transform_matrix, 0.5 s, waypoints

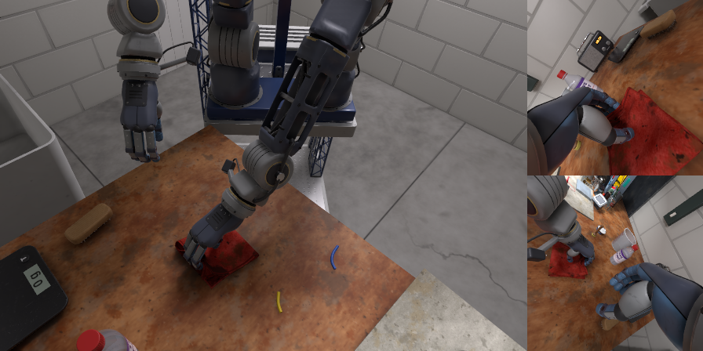R 601 -260 1054, 0 0 -100, 100 -1 0, 37, tips 13 15 105, 17 64 105, 3 64 105, -11 65 102. L 719 -177 888, 14 -16 -98, -63 75 -21, 37, tips 13 -15 104, 18 -64 106, 4 -64 105, -11 -64 102. Camera 1020 -93 1475, -64 5 -76, 2 100 5
right matrix: 0.010 1.000 -0.001 0.601 1.000 -0.010 -0.002 -0.260 -0.002 -0.001 -1.000 1.054; gripper: 0.037; thumb: 0.013 0.015 0.105; index: 0.017 0.064 0.105; middle: 0.003 0.064 0.105; ring: -0.011 0.065 0.102
left matrix: -0.762 -0.633 0.136 0.719 -0.647 0.746 -0.157 -0.177 -0.002 -0.208 -0.978 0.888; gripper: 0.037; thumb: 0.013 -0.015 0.104; index: 0.018 -0.064 0.106; middle: 0.004 -0.064 0.105; ring: -0.011 -0.064 0.102

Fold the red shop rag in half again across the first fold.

right matrix: 0.009 1.000 -0.001 0.601 1.000 -0.009 -0.003 -0.261 -0.003 -0.001 -1.000 1.054; thumb: 0.013 0.014 0.105; index: 0.017 0.065 0.105; ring: -0.011 0.064 0.102
left matrix: -0.762 -0.646 -0.038 0.718 -0.647 0.761 0.044 -0.175 0.001 0.059 -0.998 0.875; thumb: 0.013 -0.014 0.105; index: 0.017 -0.065 0.105
